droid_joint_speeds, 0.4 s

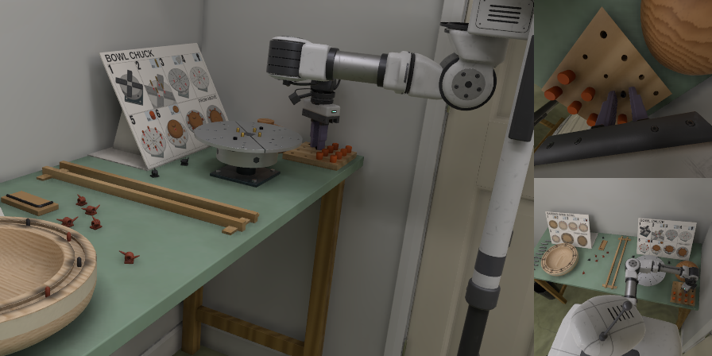R joints -16 91 98 104 -90 -82 33, 638 -293 32, -1 0 -100, 86 -52 -1, 22. Torso joints 666. Base. Camera 92 1239 468, 39 -86 -32, -90 -44 8

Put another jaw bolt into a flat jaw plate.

[0.00, 0.02, 0.02, 0.00, -0.01, 0.02, 0.00, 1.00, 0.003, 0.000, 0.000, 0.000]
